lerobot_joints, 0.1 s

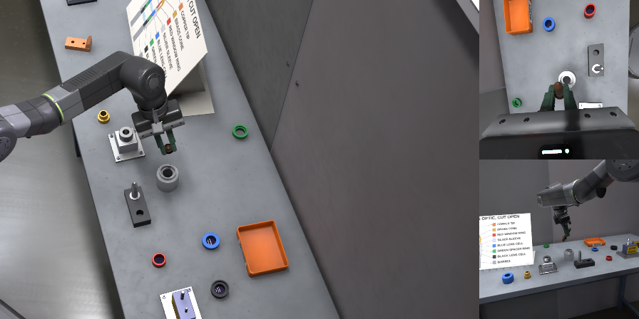R joints -35 46 48 -19 82 -60, 668 267 159, 24 -23 -94, -96 -16 -21, 15. Torso joints 334. Camera 510 -647 1582, 19 51 -84, 98 -18 12
{"j1.pos": -35.4, "j2.pos": 46.4, "j3.pos": 47.9, "j4.pos": -19.4, "j5.pos": 82.3, "j6.pos": -60.4, "grip.pos": 13, "t1.pos": 333.7}

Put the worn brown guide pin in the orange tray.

{"j1.pos": -30.5, "j2.pos": 46.2, "j3.pos": 47.2, "j4.pos": -13.6, "j5.pos": 78.6, "j6.pos": -60.8, "grip.pos": 0, "t1.pos": 333.7}
